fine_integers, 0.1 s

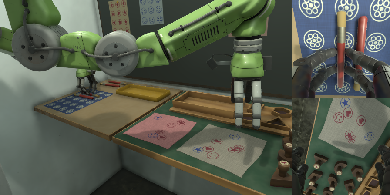R 240 -639 147, 0 0 -100, 100 6 0, 126, tips 18 -74 147, 18 74 147, -18 74 147, -18 -74 147. L 653 141 25, 0 0 -100, -95 32 0, 15, tips 19 15 147, 18 -16 147, -18 -16 146, -18 14 146. Base. Camera -317 -600 398, 87 35 -35, 34 -94 -10
24004,-63949,14705,21530,22816,-35,12610,1842,-7385,14667,1842,7366,14673,-1842,7367,14672,-1842,-7367,14672,65313,14081,2549,18275,-25526,23,1467,1860,1470,14680,1842,-1597,14688,-1842,-1557,14634,-1842,1436,14607,0,0,0

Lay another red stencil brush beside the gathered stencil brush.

23984,-63930,14719,21530,22817,-29,12610,1842,-7381,14669,1842,7362,14675,-1842,7362,14675,-1842,-7362,14675,64562,13821,5363,18385,-25443,1,2419,1860,2170,14679,1842,-2197,14688,-1842,-2257,14634,-1842,2136,14607,1,0,0
